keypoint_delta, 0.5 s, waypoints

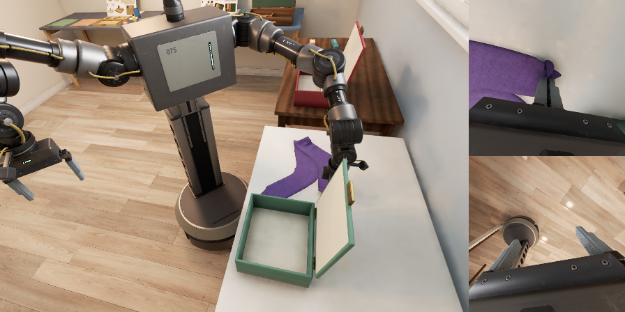R -498 453 395, 0 100 0, -87 0 -49, 110. L 305 767 567, 1 100 0, -23 0 -97, 4. Base. Camera 1581, -6 70 71, 100 8 0

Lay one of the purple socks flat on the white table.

R501500499500500501500500501 L473471502495500497505500503 B500500500
